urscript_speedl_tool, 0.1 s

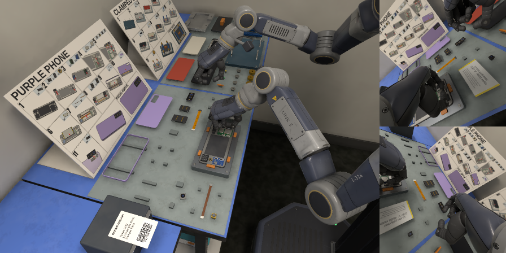R 56 568 784, 0 100 0, -96 0 -27, 9, tips 17 30 107, 18 65 108, 7 43 74, -10 40 66, -21 39 60. L 89 611 606, 0 100 0, 95 -1 -30, 0, tips 17 -35 106, 19 -54 108, 6 -44 64, -10 -42 58, -21 -41 52. Base. Camera 636, -2 71 71, 100 3 0

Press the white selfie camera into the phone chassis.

speedl(in_tool([0.000, 0.000, 0.000, 0.00, 0.00, 0.00]), a=5) # right
rq_move(230) # right
set_thumb([0.000, 0.000, 0.000]) # right
set_index([0.000, 0.000, 0.000]) # right
set_middle([0.000, 0.000, 0.000]) # right
set_ring([0.000, 0.000, 0.000]) # right
set_little([0.000, 0.000, 0.000]) # right
speedl(in_tool([0.000, -0.003, 0.006, 0.00, 0.00, 0.00]), a=5) # left
rq_move(255) # left
set_thumb([0.000, 0.000, 0.000]) # left
set_index([0.000, 0.000, 0.000]) # left
set_middle([0.000, 0.000, 0.000]) # left
set_ring([0.000, 0.000, 0.000]) # left
set_little([0.000, 0.000, 0.000]) # left
set_base([0.000, 0.000, 0.00])
